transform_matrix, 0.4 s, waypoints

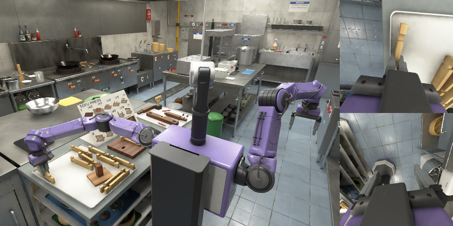R 528 -363 298, 0 0 -100, 0 -100 0, 94. L -208 742 42, 0 0 -100, 100 -10 0, 11. Base. Camera -628 -271 805, 78 47 -42, 52 -85 2
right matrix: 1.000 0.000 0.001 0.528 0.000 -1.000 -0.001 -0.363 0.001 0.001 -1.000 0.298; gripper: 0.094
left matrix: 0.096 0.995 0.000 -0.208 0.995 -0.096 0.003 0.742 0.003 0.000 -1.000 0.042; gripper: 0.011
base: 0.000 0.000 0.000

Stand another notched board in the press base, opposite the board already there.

right matrix: 1.000 0.000 0.001 0.528 0.000 -1.000 0.000 -0.363 0.001 0.000 -1.000 0.298
left matrix: 0.096 0.995 0.000 -0.198 0.995 -0.096 0.004 0.738 0.004 0.000 -1.000 0.085; gripper: 0.000
